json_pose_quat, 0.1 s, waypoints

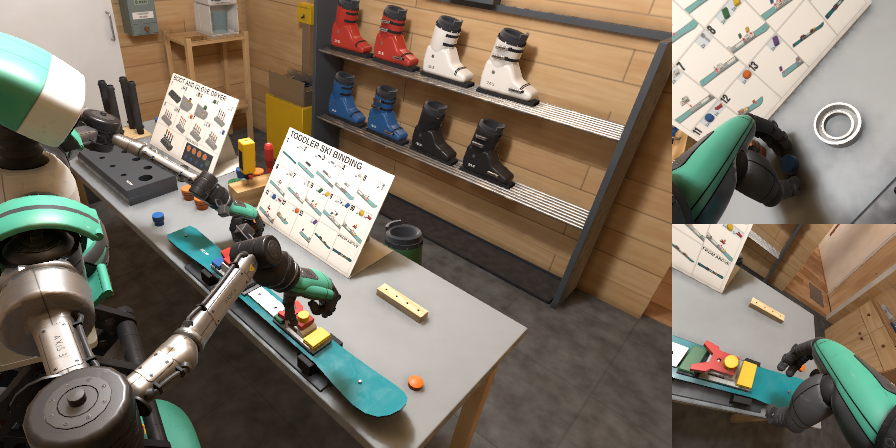R 431 -296 177, 1 0 -100, 100 1 1, 47, tips 15 16 124, 24 78 126, 6 78 125, -10 40 66, -21 39 59. L 493 208 15, 0 1 -100, -100 1 0, 37, tips 15 -21 124, 24 -72 125, 6 -73 126, -10 -40 66, -22 -39 59. Base. Camera 121 -866 817, 45 71 -55, 86 -50 5
{"right": {"position": [0.431, -0.296, 0.177], "rotation": [0.003, 0.702, 0.712, 0.004], "gripper": 0.047, "thumb": [0.015, 0.016, 0.124], "index": [0.024, 0.078, 0.126], "middle": [0.006, 0.078, 0.125], "ring": [-0.010, 0.040, 0.066], "little": [-0.021, 0.039, 0.059]}, "left": {"position": [0.493, 0.208, 0.015], "rotation": [0.004, -0.703, 0.711, 0.004], "gripper": 0.037, "thumb": [0.015, -0.021, 0.124], "index": [0.024, -0.072, 0.125], "middle": [0.006, -0.073, 0.126], "ring": [-0.010, -0.040, 0.066], "little": [-0.022, -0.039, 0.059]}, "base": [0.000, 0.000, 0.000]}

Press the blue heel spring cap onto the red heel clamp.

{"right": {"position": [0.431, -0.295, 0.177], "gripper": 0.046, "index": [0.023, 0.077, 0.126]}, "left": {"position": [0.493, 0.207, 0.017], "rotation": [0.006, -0.704, 0.711, 0.005], "gripper": 0.034, "thumb": [0.015, -0.023, 0.124], "index": [0.023, -0.071, 0.126], "middle": [0.006, -0.070, 0.126], "ring": [-0.010, -0.040, 0.065], "little": [-0.021, -0.039, 0.059]}}
